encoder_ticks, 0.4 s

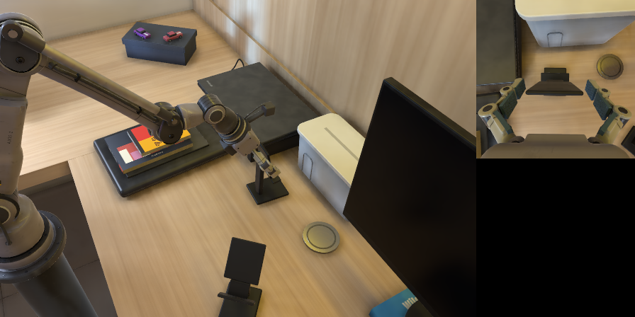R joints 3 27 138 -1 55 3, 569 -30 131, 57 -4 -82, -9 -100 -1, 106. Camera 174 -624 839, 33 62 -71, 89 -47 1
2077,2354,3616,2033,2674,2081,106

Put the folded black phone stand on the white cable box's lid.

2077,2354,3616,2033,2674,2081,63
